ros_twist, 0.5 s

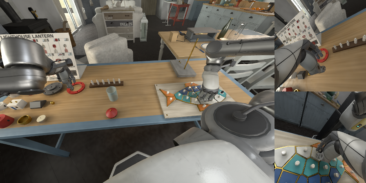R 246 -510 31, -4 -6 -100, -72 69 -2, 0, tips 17 40 134, 26 61 136, 6 53 135, -11 47 60. L 584 118 109, 0 0 -100, -100 0 0, 35, tips 14 -25 134, 25 -76 135, 7 -76 135, -11 -43 71. Base. Head -26 48. Camera 124 -36 437, 60 -29 -74, -44 -90 0

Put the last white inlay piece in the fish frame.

right_twist: {linear: {x: -0.001, y: 0.002, z: -0.007}, angular: {x: 0.14, y: 0.05, z: 0.00}}
right_gripper: {position: 0.000}
right_thumb: {thumb_x: -0.002, thumb_y: 0.000, thumb_z: 0.000}
right_index: {index_x: 0.000, index_y: 0.000, index_z: 0.000}
right_middle: {middle_x: 0.000, middle_y: 0.000, middle_z: 0.000}
right_ring: {ring_x: 0.000, ring_y: 0.000, ring_z: 0.000}
left_twist: {linear: {x: 0.000, y: 0.000, z: 0.000}, angular: {x: 0.00, y: 0.00, z: 0.00}}
left_gripper: {position: 0.036}
left_thumb: {thumb_x: 0.000, thumb_y: 0.000, thumb_z: 0.000}
left_index: {index_x: 0.000, index_y: 0.000, index_z: 0.000}
left_middle: {middle_x: 0.000, middle_y: 0.000, middle_z: 0.000}
left_ring: {ring_x: 0.000, ring_y: 0.000, ring_z: 0.000}
cmd_vel: {linear: {x: 0.000, y: 0.000}, angular: {z: 0.000}}
head: {pan: 0.00, tilt: 0.00}
